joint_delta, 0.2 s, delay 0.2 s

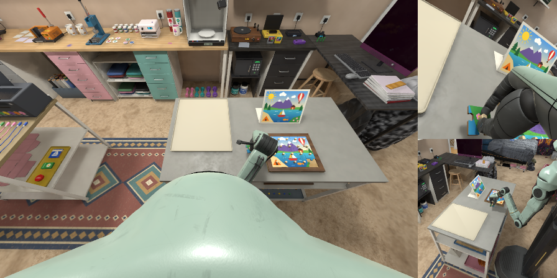R joints 37 6 125 9 -95 -11, 489 -256 83, 0 1 -100, 92 -38 0, 0, tips 19 42 148, 22 67 150, 8 54 76, -14 52 68. Torso joints 606. Base. Head 0 57. Camera 99 -18 774, 54 1 -84, 0 -100 -1

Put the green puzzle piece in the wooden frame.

R550534457422514590500t501511497i502488496m500500500r500499500 B500500500
